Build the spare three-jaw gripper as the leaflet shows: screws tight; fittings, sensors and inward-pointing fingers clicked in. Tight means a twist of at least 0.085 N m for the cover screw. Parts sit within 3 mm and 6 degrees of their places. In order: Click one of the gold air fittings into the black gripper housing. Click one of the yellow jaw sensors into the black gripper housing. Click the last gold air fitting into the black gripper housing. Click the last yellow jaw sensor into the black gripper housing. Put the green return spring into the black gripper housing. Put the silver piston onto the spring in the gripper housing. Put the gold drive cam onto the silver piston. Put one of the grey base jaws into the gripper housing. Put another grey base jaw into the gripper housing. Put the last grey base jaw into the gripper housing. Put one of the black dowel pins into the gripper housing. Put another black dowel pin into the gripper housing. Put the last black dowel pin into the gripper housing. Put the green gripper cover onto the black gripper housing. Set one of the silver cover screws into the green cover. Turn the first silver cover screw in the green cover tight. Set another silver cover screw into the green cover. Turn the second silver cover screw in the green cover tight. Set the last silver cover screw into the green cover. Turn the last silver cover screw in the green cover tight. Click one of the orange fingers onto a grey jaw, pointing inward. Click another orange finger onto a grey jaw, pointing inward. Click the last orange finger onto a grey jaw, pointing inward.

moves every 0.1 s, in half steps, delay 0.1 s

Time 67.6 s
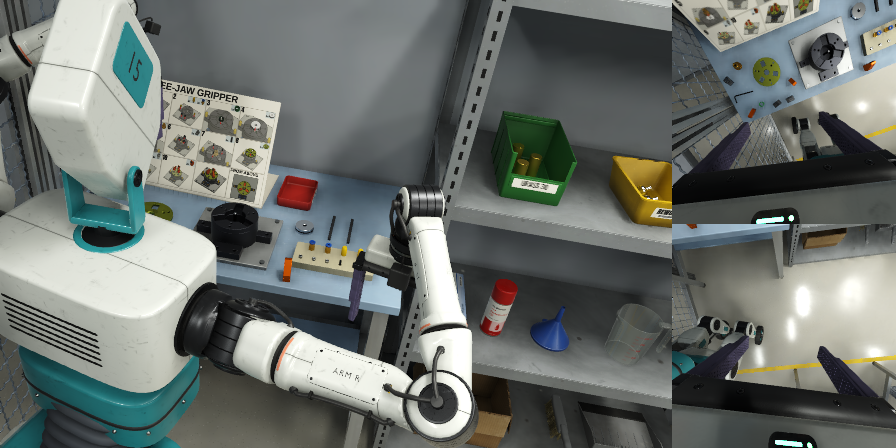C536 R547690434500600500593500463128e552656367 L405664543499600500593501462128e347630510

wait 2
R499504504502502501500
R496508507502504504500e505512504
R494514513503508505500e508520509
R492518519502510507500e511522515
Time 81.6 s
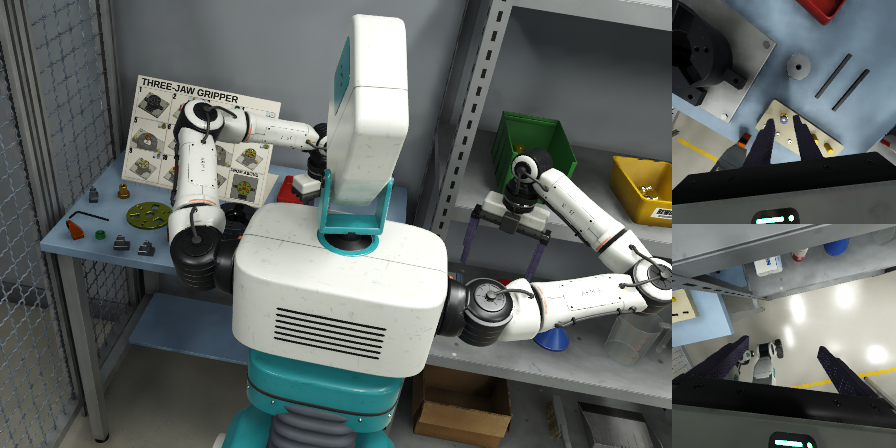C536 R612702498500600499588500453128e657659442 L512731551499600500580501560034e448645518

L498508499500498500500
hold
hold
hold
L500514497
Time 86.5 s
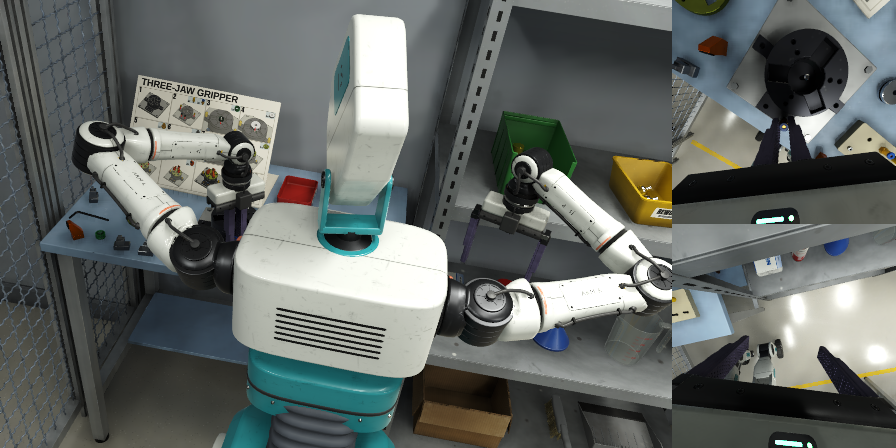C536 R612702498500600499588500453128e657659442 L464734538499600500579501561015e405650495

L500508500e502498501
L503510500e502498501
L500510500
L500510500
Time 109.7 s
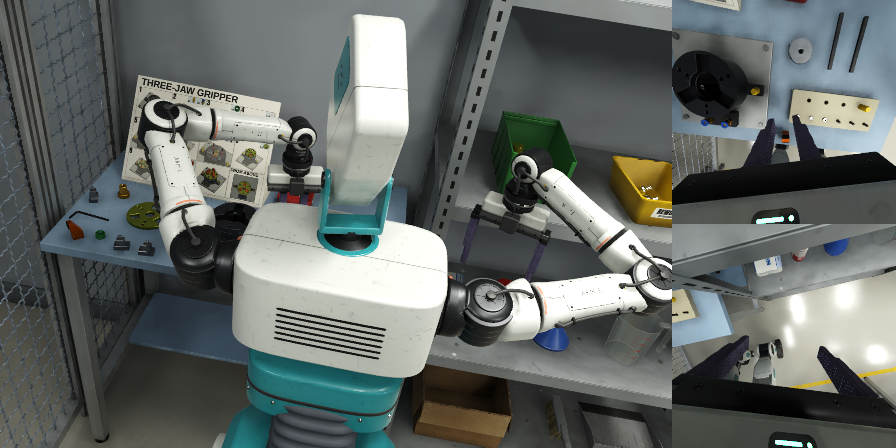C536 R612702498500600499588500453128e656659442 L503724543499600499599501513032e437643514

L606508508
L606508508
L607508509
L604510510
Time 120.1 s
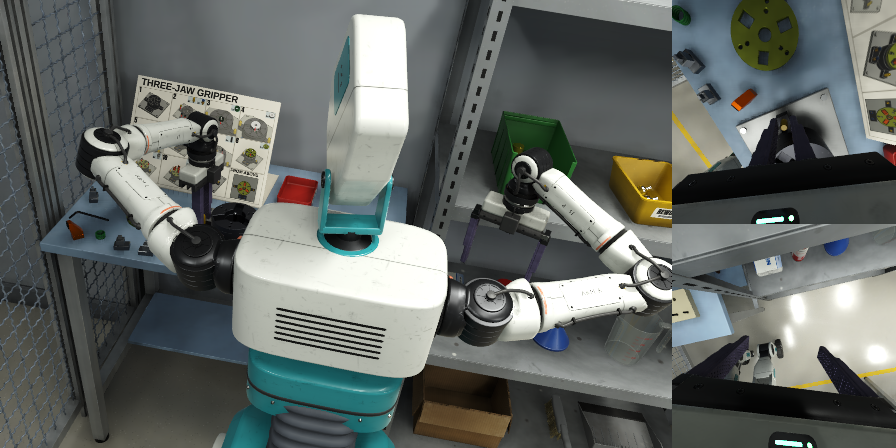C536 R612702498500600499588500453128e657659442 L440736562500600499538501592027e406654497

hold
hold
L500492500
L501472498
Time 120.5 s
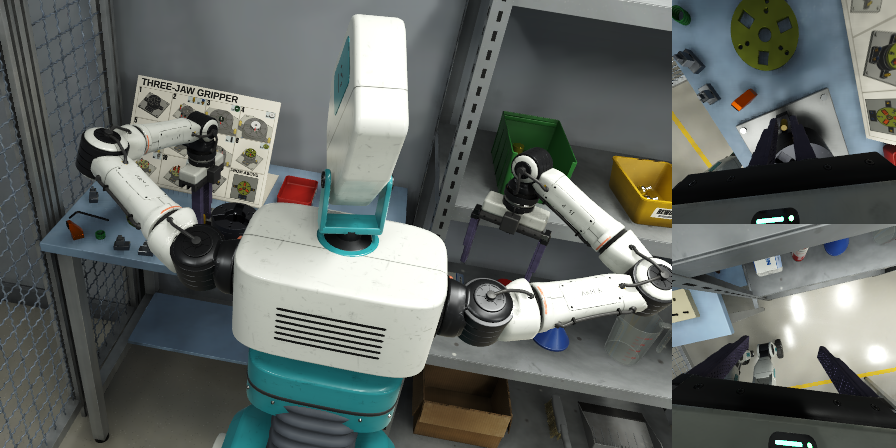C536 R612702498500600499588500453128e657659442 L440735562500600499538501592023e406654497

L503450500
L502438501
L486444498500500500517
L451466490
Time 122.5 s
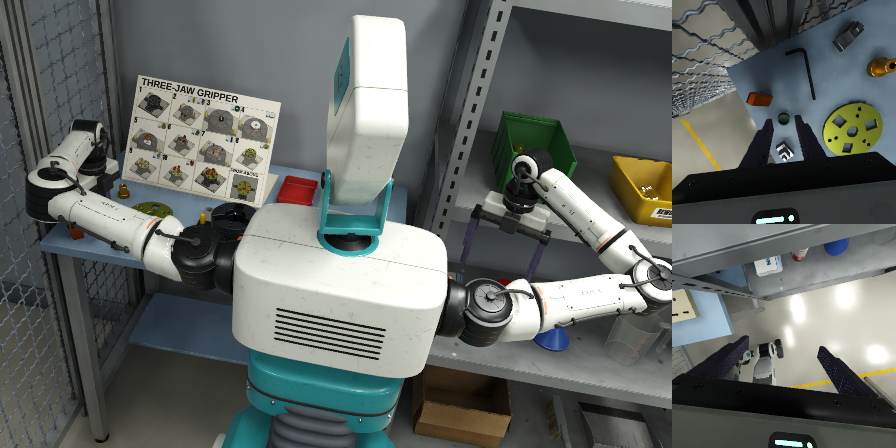C536 R612702498500600499588500453128e657660442 L379740547500600499538501592040e390664474

L502500501
hold
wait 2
L500504500500518500500
L499508502500534500500
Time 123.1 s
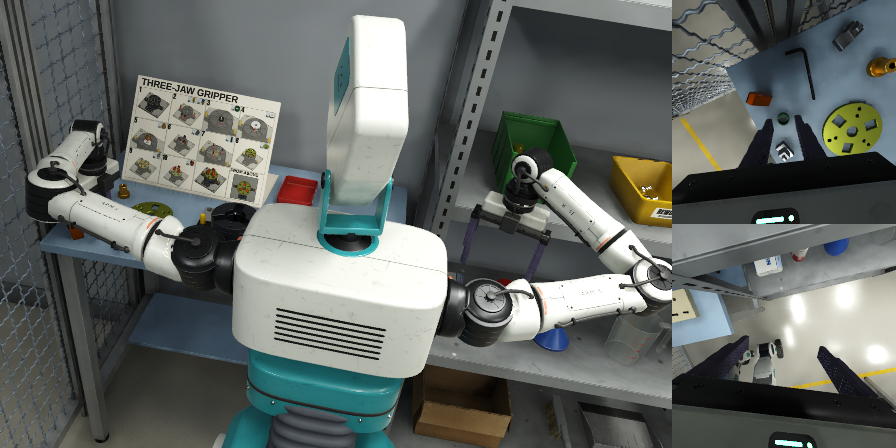C536 R612702498500600499588500453128e656660442 L380740548500600499543501590040e390664474

L497516500500532500500
L499520502500522500500
L499514502
L499506502500502500460
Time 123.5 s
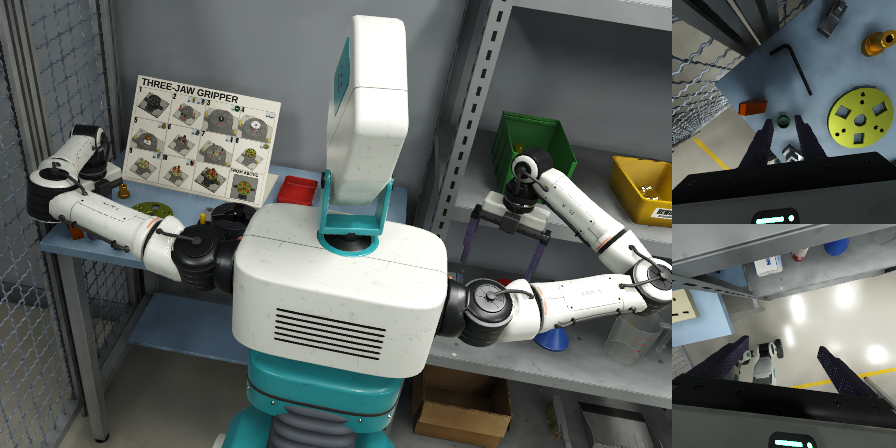C536 R612702498500600499588500453128e656660442 L379744548500600499558501581040e390664475

hold
hold
hold
hold
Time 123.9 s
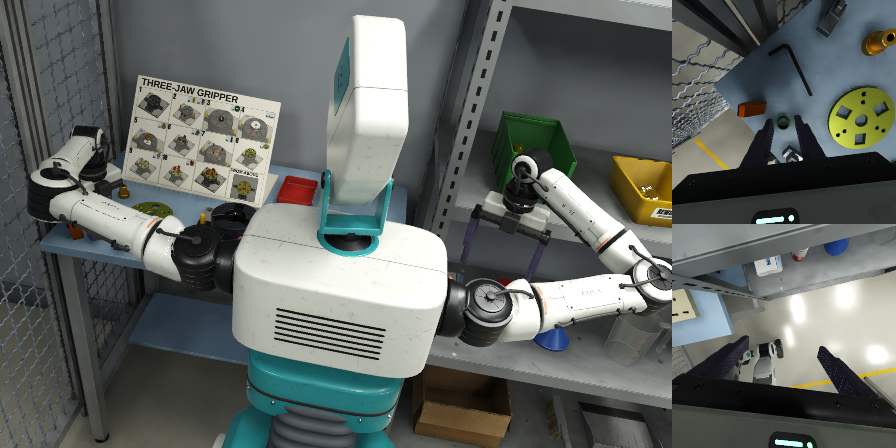C536 R612702498500600499588500453128e656660442 L379744548500600499558501581022e390665475

hold
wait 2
L498480499
L503460500
L531448503500496500500
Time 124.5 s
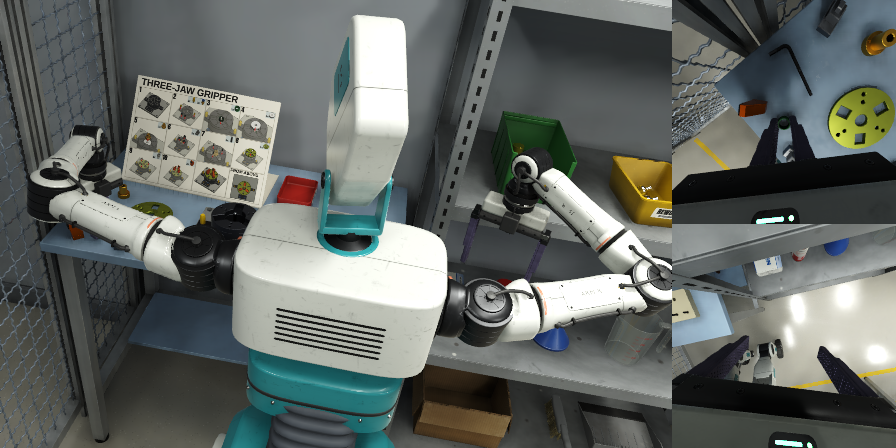C536 R612702498500600499588500453128e656660442 L379741548500600500558501582022e390664474

L561448505500494500500
L584454508500494500500
L596462510498492499500
L599468513498492499500
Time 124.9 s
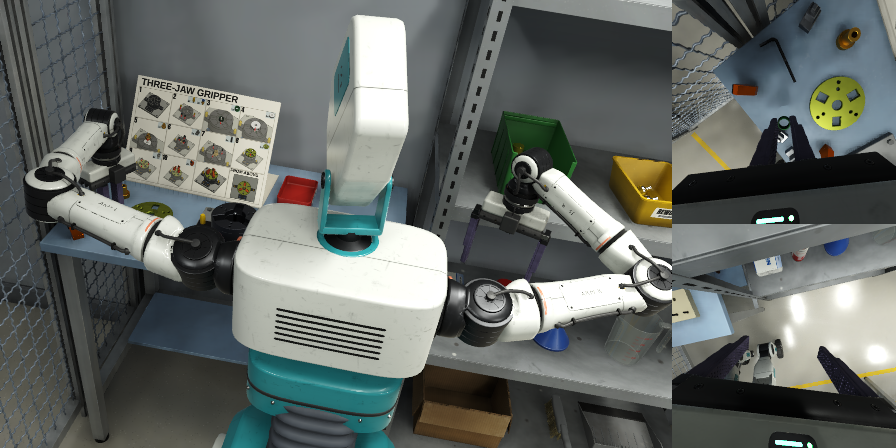C536 R612702498500600499588500453128e656660442 L393731549499600500554500584022e390662475

L599472513498494499500
L600474511498494499500e518474531
L602474513500494497500
L602474516501492498500
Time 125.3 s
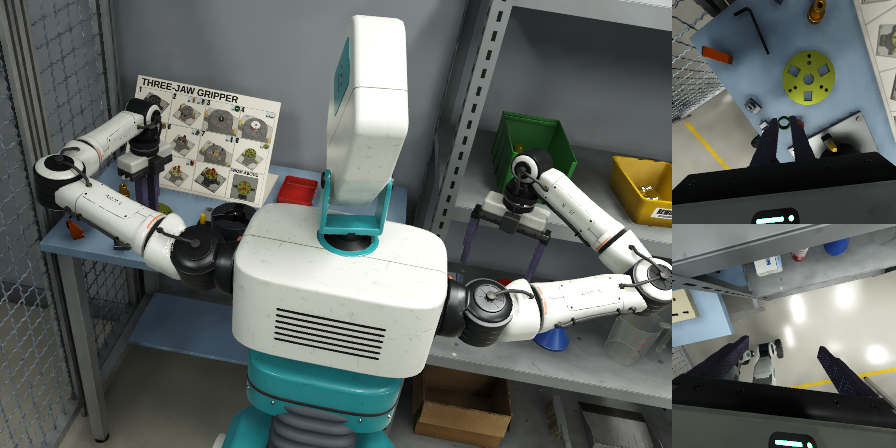C536 R612702498500600499588500453128e656659442 L415724552499600499550501587022e394657482

L603476514500492500500
L603476514498494499500
L602480513500494497500e538470542
L600484511501494498500
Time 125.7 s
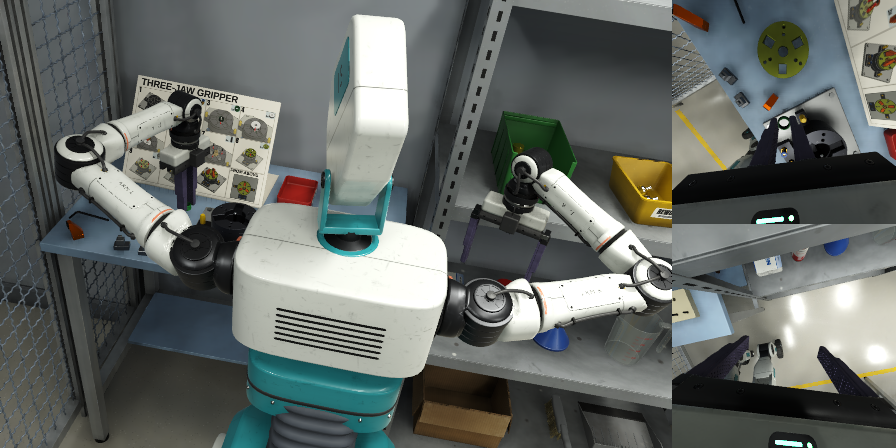C536 R612702498500600499588500453128e657659442 L437719555499600499545501589022e402651492

L597486512501494498500
L592494512501492498500
L579504509500492497500
L545518506
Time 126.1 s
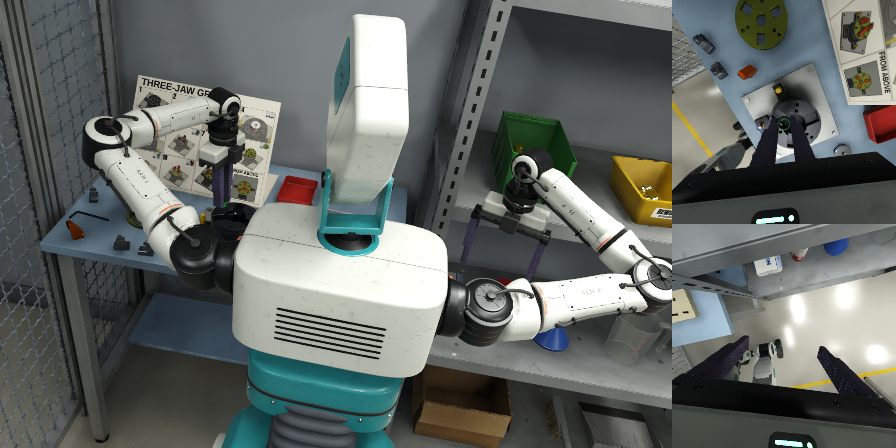C536 R612702498500600499588500453128e657659442 L458717557499600500540501592022e412648501

L515528504500498500500
L500522503
L499510502
hold
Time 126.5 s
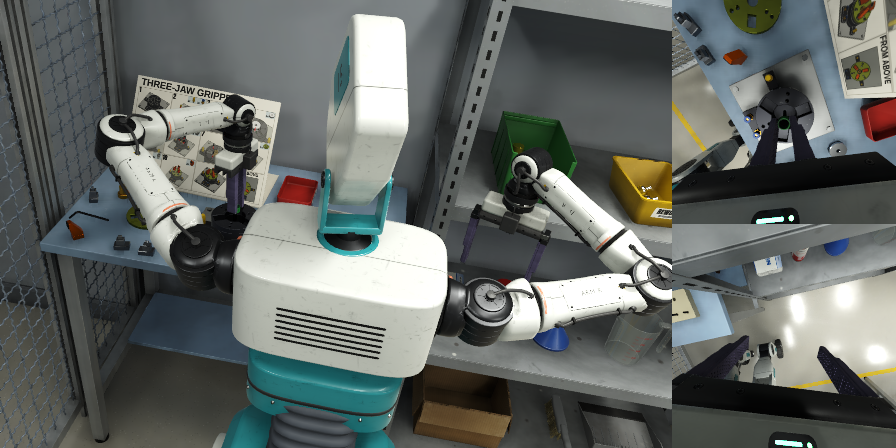C536 R612702498500600499588500453128e657659442 L462722558500600499538501592022e413649503

L500500503
hold
hold
hold
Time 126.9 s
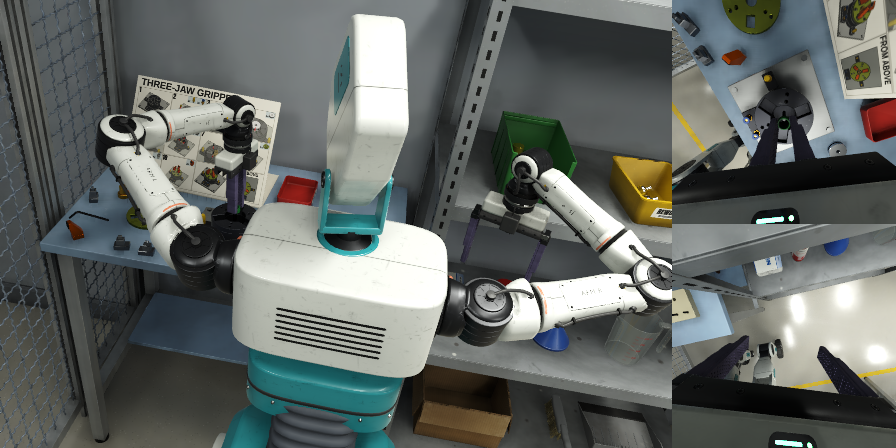C536 R612702498500600499588500453128e657659442 L462722559500600499538501592022e413649503

L500502500
L499504502
L497504503
L499504504
L500506503
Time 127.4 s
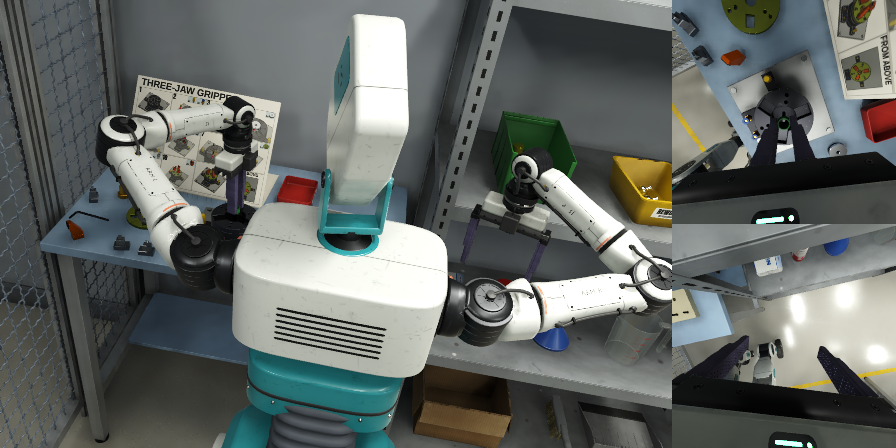C536 R612702498500600499588500453128e657659442 L462722559500600499538501592022e413650503

L500508503
L500510500
L500510500
L500510500
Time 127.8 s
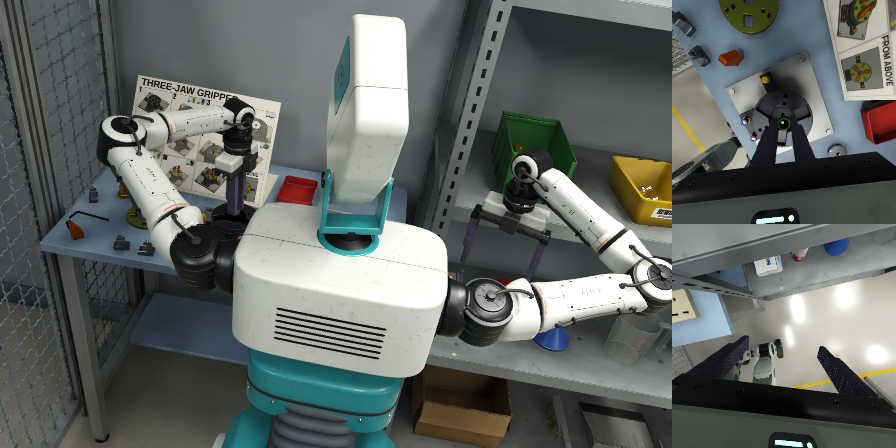C536 R612702498500600499588500453128e657659442 L462724559500600499538501592022e414650503

L499512502
L500512500
L500510500
L500510500
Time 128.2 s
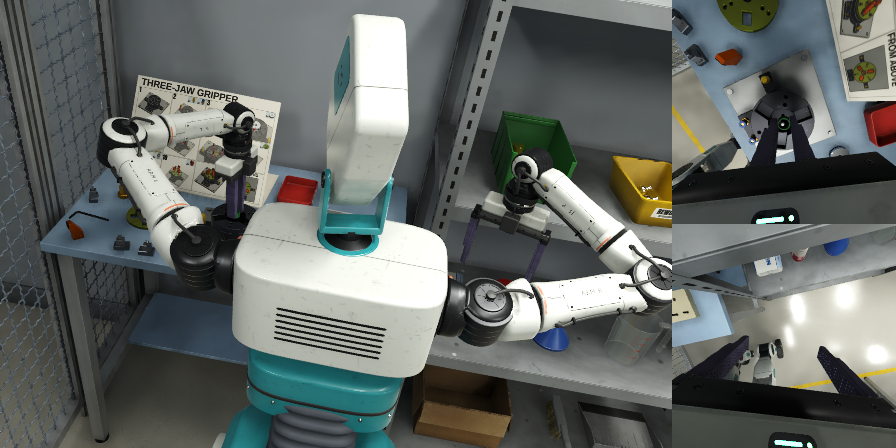C536 R612702498500600499588500453128e657659442 L462727559500600499538501592022e414651504

L500510500
L500514500
L500520500
L502524501
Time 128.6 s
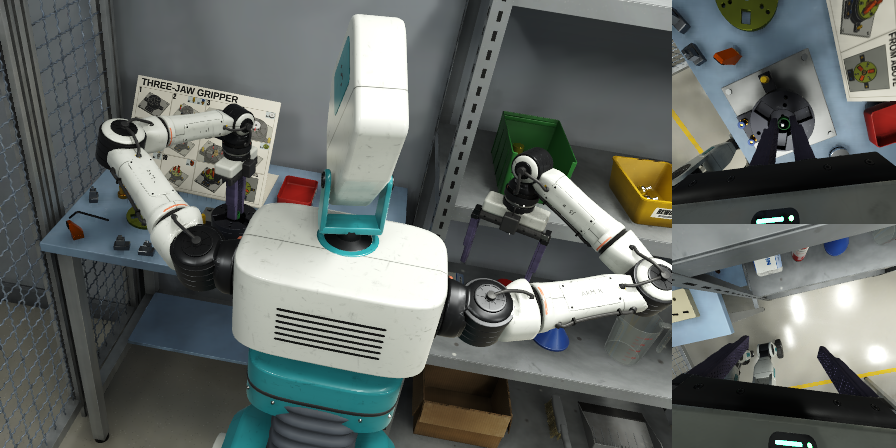C536 R612702497500600499588500453128e657659442 L462727559500600500538500592022e413652503

L500502503500500500500
L502502501497500500500
L502502501
hold
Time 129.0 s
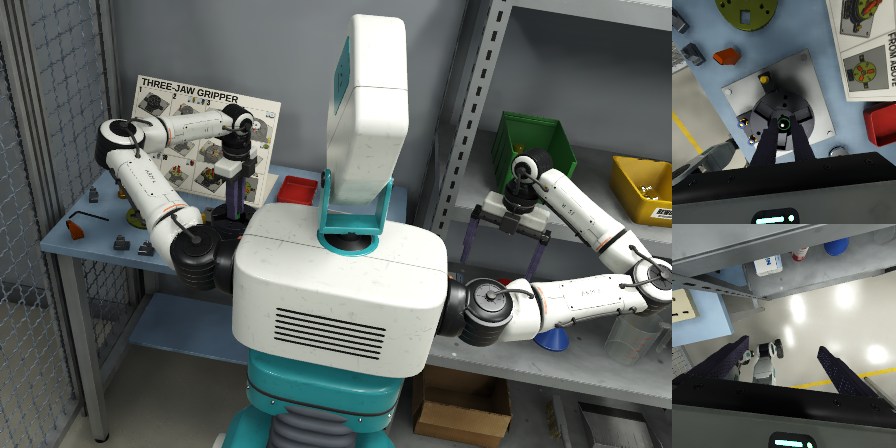C536 R612702498500600499588500453128e657659442 L462727560500600499538500592022e413652503

hold
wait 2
L503502497
L501502493
L501504493
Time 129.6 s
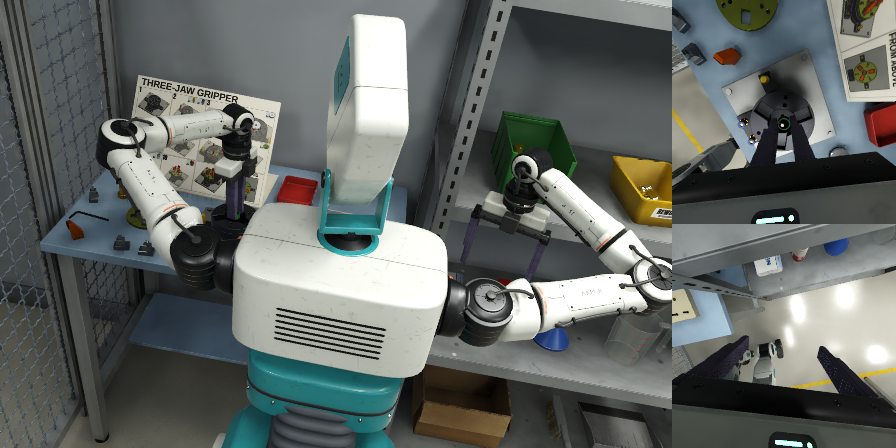C536 R612702498500600499588500453128e657659442 L462727559500600500538500592022e413652503

L500506497
L500508500
L499510502
L500510500
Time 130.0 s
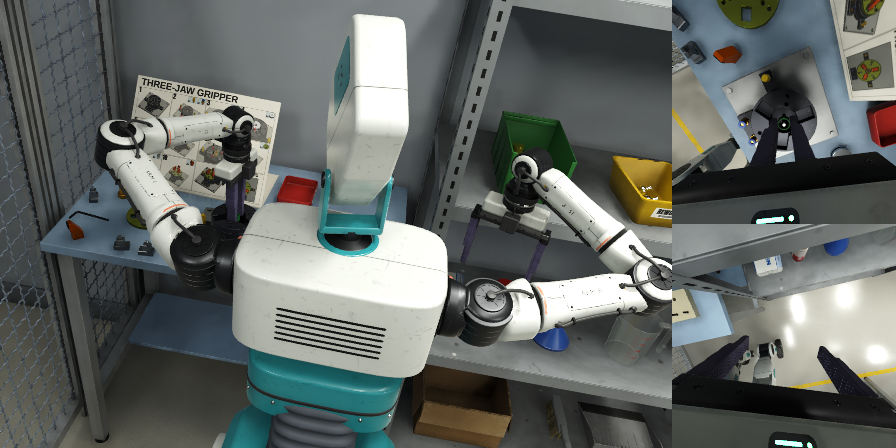C536 R612702498500600499588500453128e657659442 L462729559500600499538500592022e413652503

L500510500
L500510500
L500510500
L498510499
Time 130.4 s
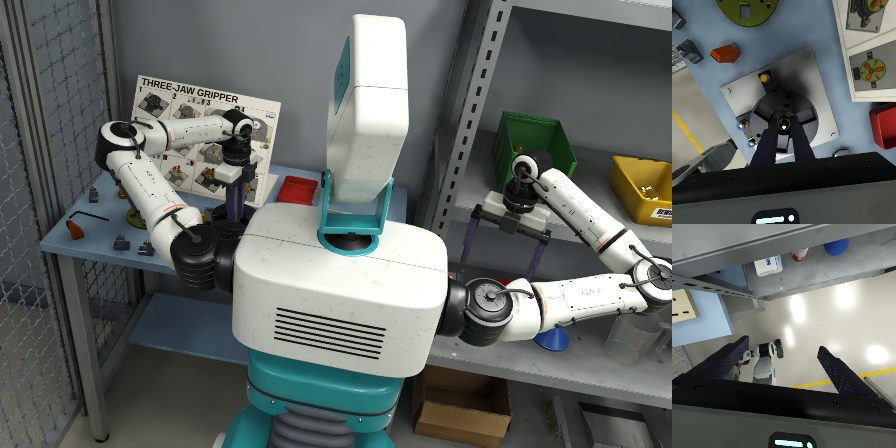C536 R612702498500600499588500453128e657659442 L462731559500600499538500592022e413653503

L498510499
L499510502
L499510502
L502510501
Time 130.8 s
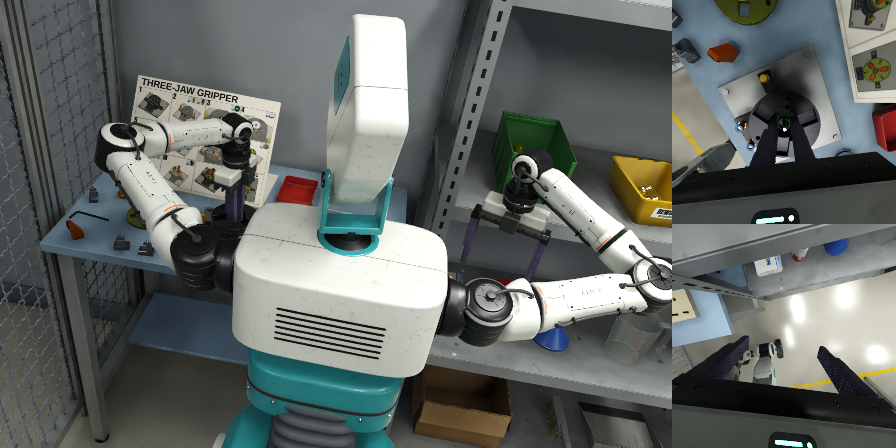C536 R612702498500600499588500453128e657659442 L462733559500600499538500592022e413654504

L503510500
L500510500
L500510500
L500508500
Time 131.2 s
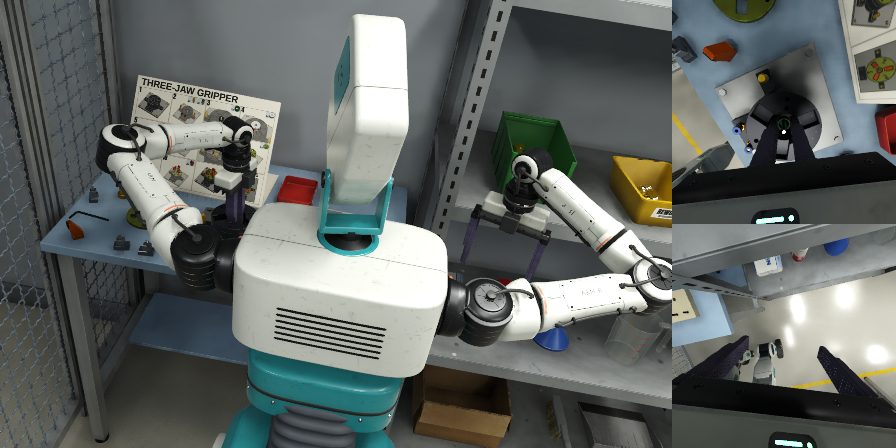C536 R612702498500600499588500453128e657659442 L462735559500600499538500592022e413655504

L500508500
L500506500
hold
L500502500
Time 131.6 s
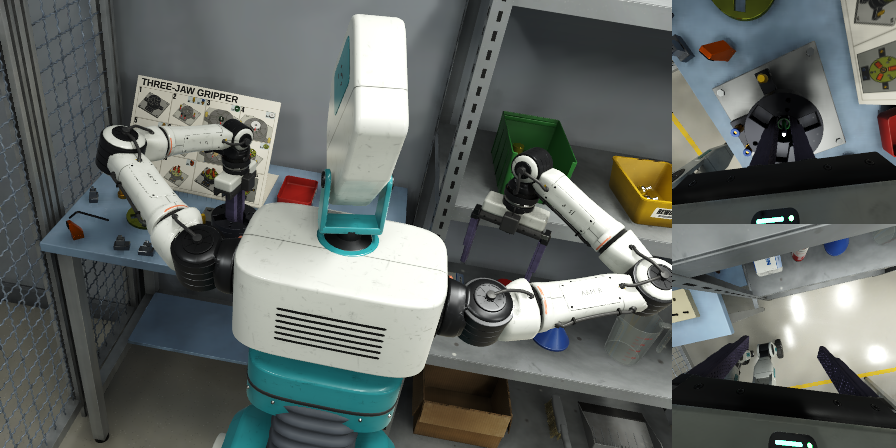C536 R612702498500600499588500453128e657659442 L462737559500600500538500592022e413655504

hold
L500502500500500500515
L500502500500500500503
hold
L500498500
L500494497
L500488497
L500484497
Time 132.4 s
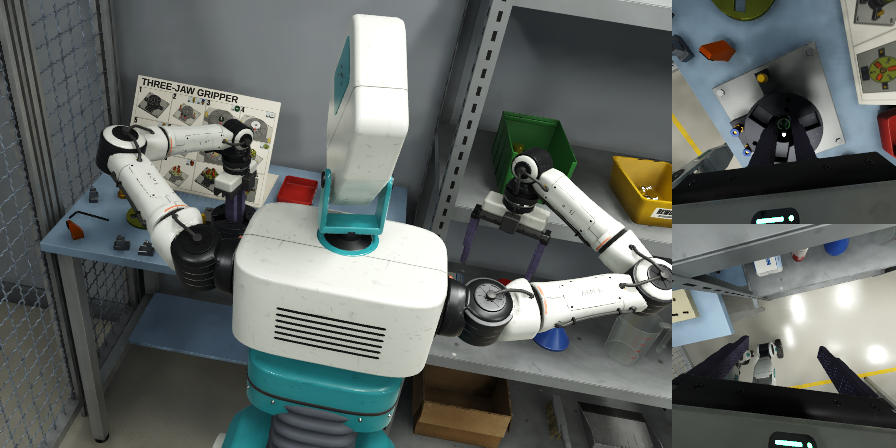C536 R612702498500600499588500453128e657659442 L462736559500600500538500592024e413655504

L501482498
L501482498500500500494
L501482498
L499488502
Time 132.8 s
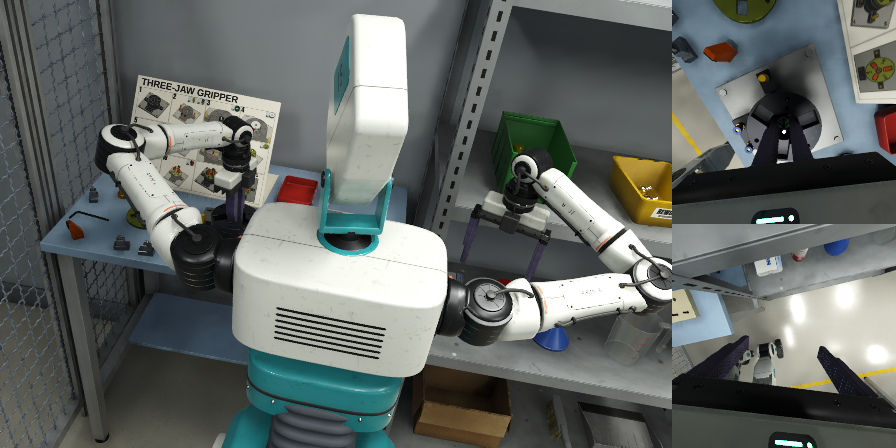C536 R612702498500600499588500453128e657659442 L462733558500600500538500592018e412654503

hold
L500498500
hold
hold
hold
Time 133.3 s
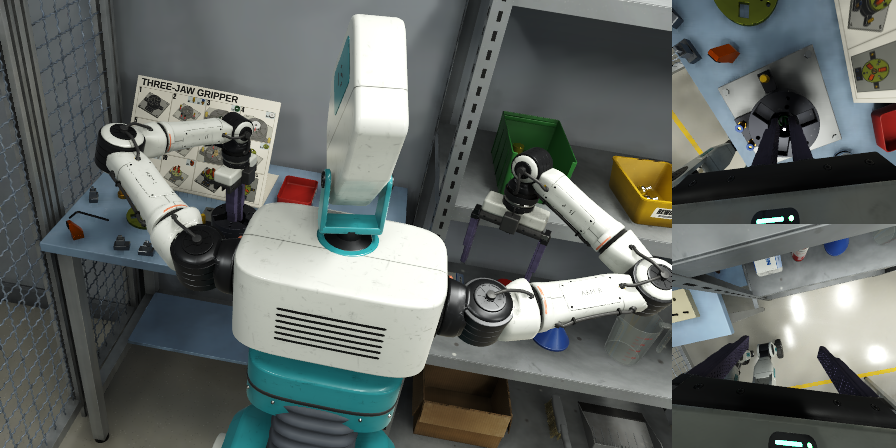C536 R612702498500600499588500453128e657659442 L462732559500600500538500592018e412654503

L500498500
L500482500
L500462500
L500446500
L506440502499500502540e508474499
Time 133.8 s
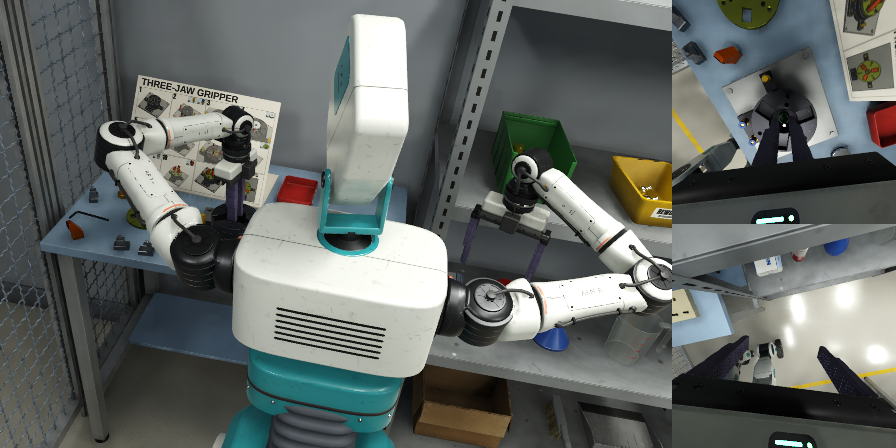C536 R612702498500600499588500453128e657659442 L462725559500600500538500592018e412652503

L534458513499500502540e533472517
L567480526500500500540
L585500533500500500540
L591512535500500500540
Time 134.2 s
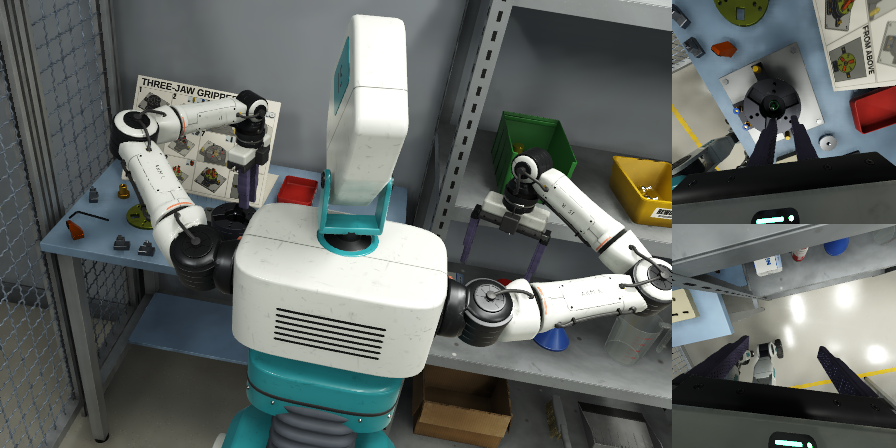C536 R612702498500600499588500453128e657659442 L474719563500600499538501593048e423648509

L592522536500500500520
L591530535
L588540535
L584550534
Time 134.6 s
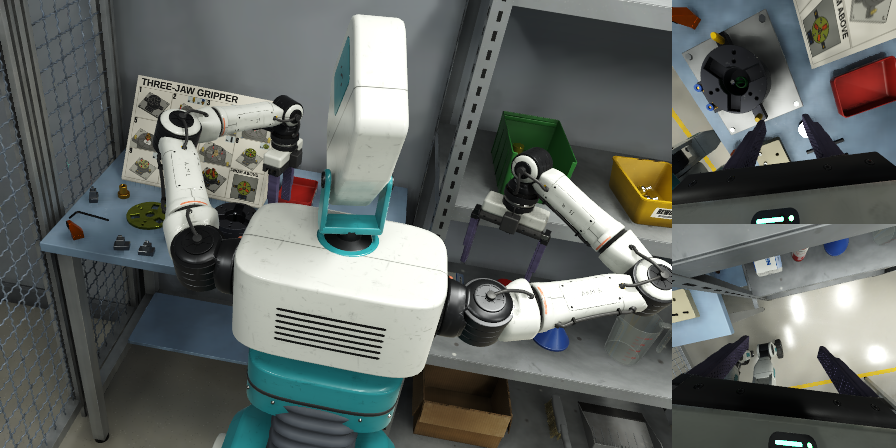C536 R612702498500600499588500453128e657659442 L494726571500600498538502593068e442651518

L575556529
L563556524
L537548515
L515536507
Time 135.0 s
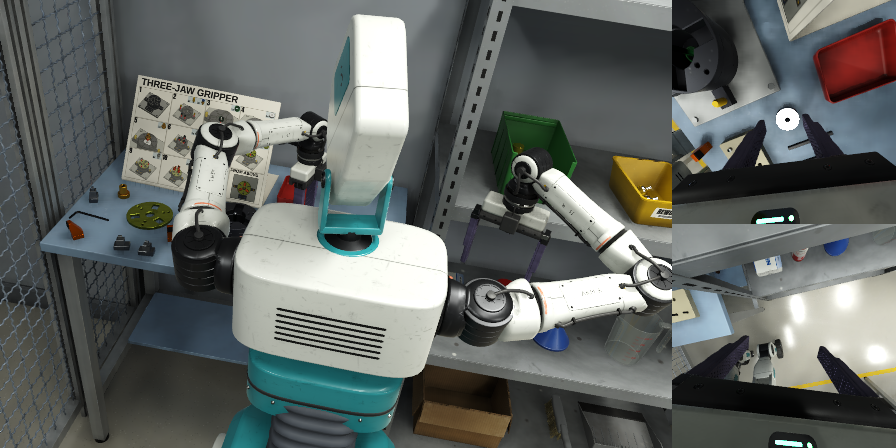C536 R612702498500600499588500453128e657659442 L507737576499600498538502593068e457659522

L503520503
L499506502
hold
hold
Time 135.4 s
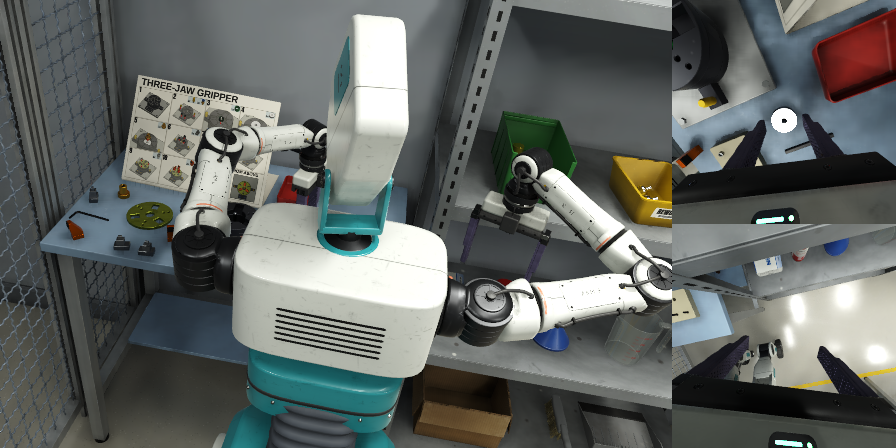C536 R612702498500600499588500453128e657659442 L507740576500600499538501593068e457660522

hold
L497508500
L497516500
L498518499
L500514500
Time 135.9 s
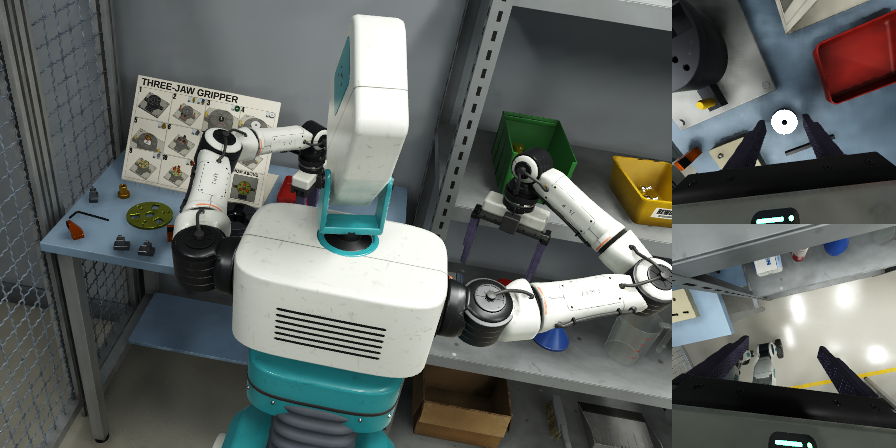C536 R612702498500600499588500453128e657659442 L507742576500600499538501593068e457662522

L500510500
L500506500
hold
L500500500500500500460
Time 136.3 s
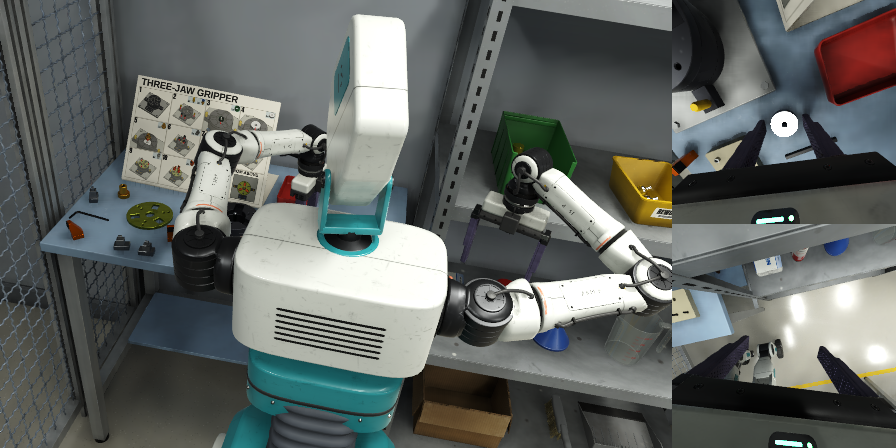C536 R612702498500600499588500453128e657659442 L507744576500600499538501593068e457662522

L500500500500500500460
L500500500500500500460
hold
L500500500500500500460
L500500500500500500490
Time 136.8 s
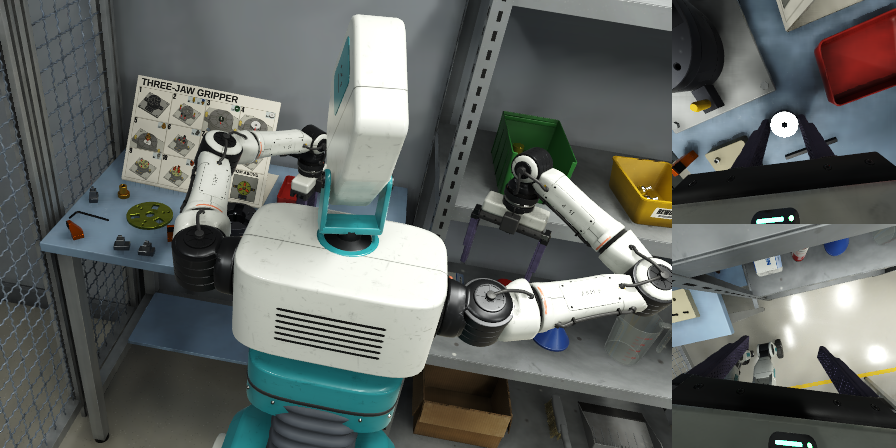C536 R612702498500600499588500453128e657659442 L507744576500600499538501593049e457662522

L500500500500500500490
L500500500500500500490
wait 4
L502480501
L497458500e494470495
L474438491
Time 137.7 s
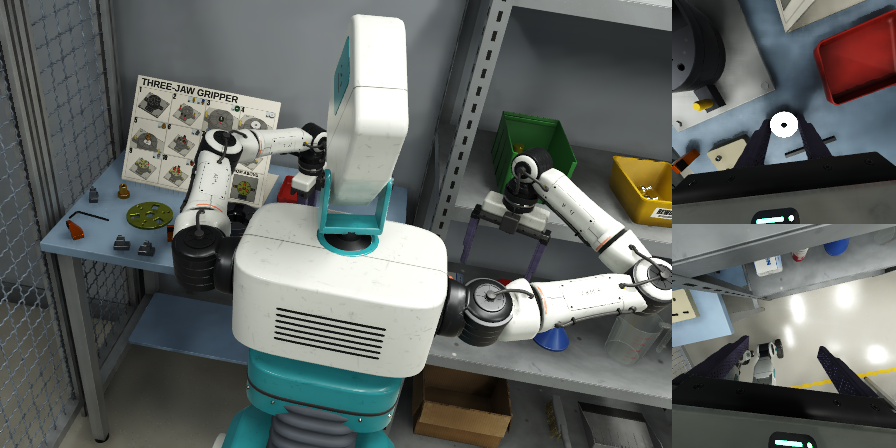C536 R612702498500600499588500453128e657659442 L507739576500600499538501592049e457659522

L447432482
L428432473
L419436468
L416442466
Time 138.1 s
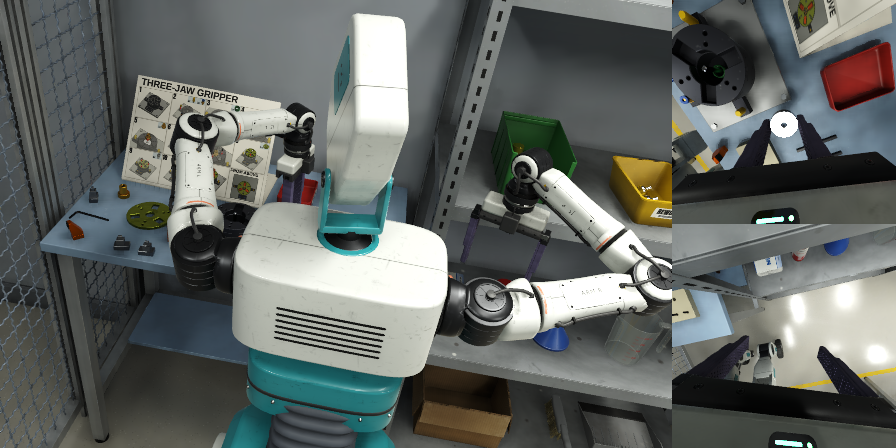C536 R612702498500600499588500453128e657659442 L493725571500600500538500593049e440650518

L412452465
L406466465
L403478463
L408492464
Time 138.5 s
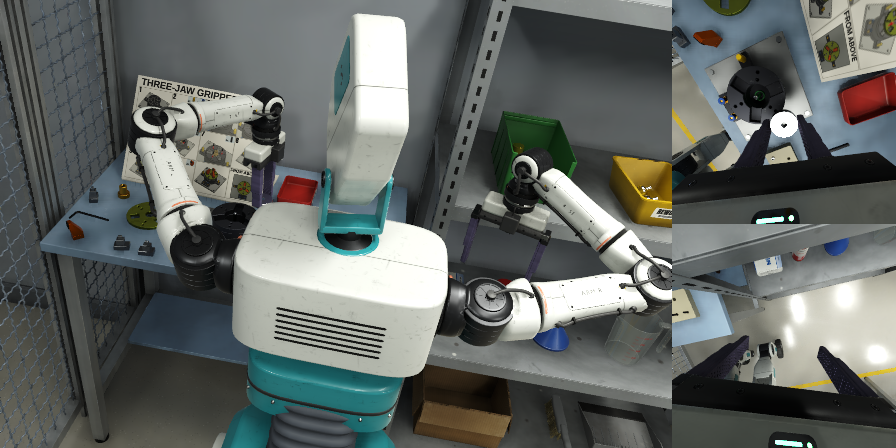C536 R612702498500600499588500453128e657659442 L473717563500600500538500592049e422647508

L421502470e440504457
L452518483e465504473
L482528493
L498524499
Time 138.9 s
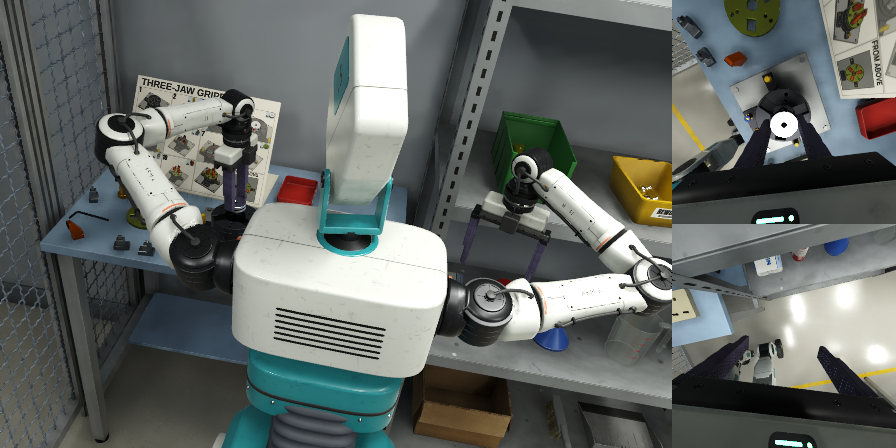C536 R612702498500600499588500453128e657659442 L461720559500600499538500592049e413649502

hold
L501500498
L501498498
hold
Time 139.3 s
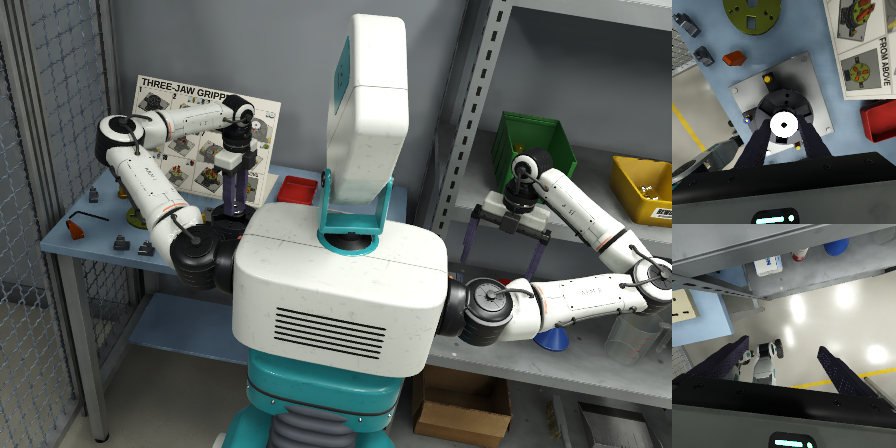C536 R612702498500600499588500453128e657659442 L461721559500600499538501593049e413649503

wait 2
L500500500
L500504500
L499506502
L499504502
L499504502
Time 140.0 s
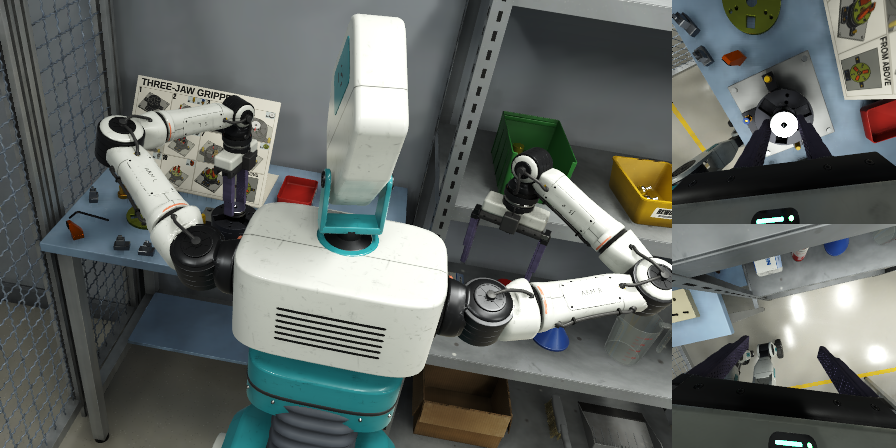C536 R612702498500600499588500453128e657659442 L461722559500600499538501592049e413650503

L500504500
L500506500
L500508500
L500510500
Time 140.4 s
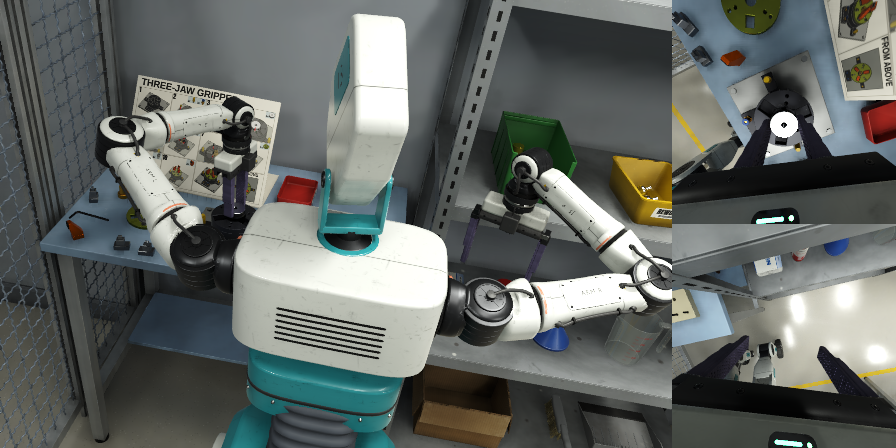C536 R612702498500600499588500453128e657659442 L461723559500600499538501593049e413650503

L500510500
L500510500
L500508500
L500506500
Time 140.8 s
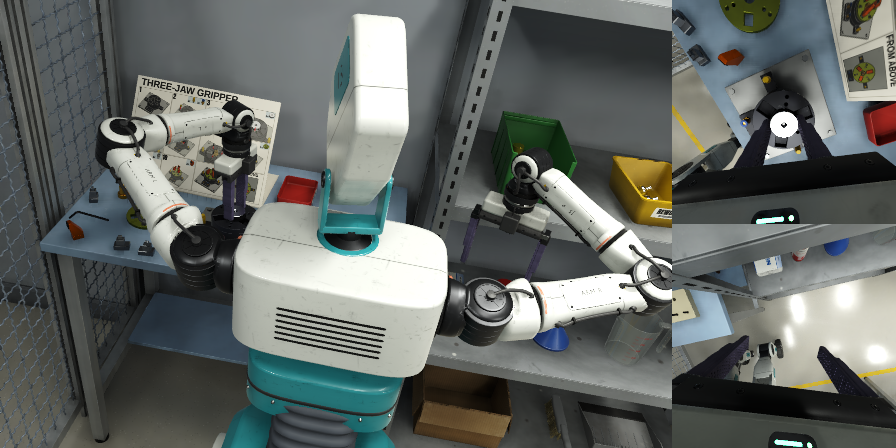C536 R612702498500600499588500453128e657659442 L461726559500600499538501593049e413651503

L500506500
L500506500
hold
hold
